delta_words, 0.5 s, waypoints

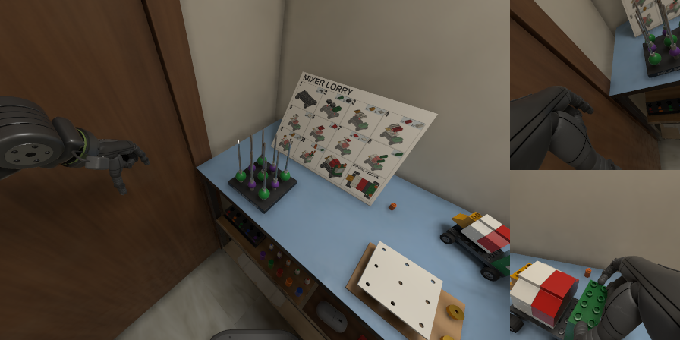R 601 428 165, -18 90 39, 90 -1 44, 37, tips 16 6 94, 15 73 93, 5 38 53, -9 36 47, -19 35 43. L -268 322 298, 0 100 0, -18 0 -98, 52, tips 12 5 104, 12 -84 105, 5 -36 62, -8 -34 56, -18 -33 50. Base. Head 0 46. Camera 522, 0 72 70, 100 0 0

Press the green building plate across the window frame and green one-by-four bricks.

R right 1 up 1 away 1 tipnear 1 tipleft 1 open 3t500498504i500502504m500500500r500500500l500500500 L right 3 away 1 tipaway 0 open 1t500500500i500499500m500500500r500500500l500500500 B500500500
